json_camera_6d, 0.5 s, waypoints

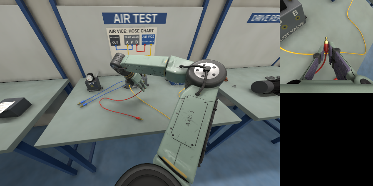R 19 -37 642, 50 47 73, 73 23 -65, 13. Base. Head 11 40. Camera 512, 0 -77 -64
{"arm": {"position": [0.019, -0.037, 0.642], "rotation": [0.469, -0.854, 0.227, 0.728, 0.227, -0.647], "gripper": 0.013}, "base": [0.000, 0.000, 0.000], "head": [0.196, 0.699]}

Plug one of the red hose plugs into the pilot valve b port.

{"arm": {"position": [0.033, -0.057, 0.706], "rotation": [-0.005, -0.942, 0.336, 0.962, -0.096, -0.256], "gripper": 0.000}, "base": [0.000, 0.000, 0.000], "head": [0.198, 0.699]}
